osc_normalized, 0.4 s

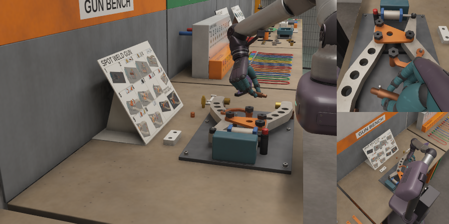R 297 -387 107, -53 -4 -84, 30 92 -24, 7, tips 17 28 124, 16 55 125, 7 45 63, -10 43 56, -22 42 51. Base. Camera 160 962 487, 31 -90 -32, -95 -32 -1

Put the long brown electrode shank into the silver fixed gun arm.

[-0.112, -0.249, -0.231, -0.007, 0.043, 0.263, 1.00, 0.000, 0.000, 0.000, 0.000, 0.000, 0.000, 0.000, 0.000, 0.000, 0.000, 0.000, 0.000, 0.000, 0.000, 0.000, 0.000, 0.000, 0.000]
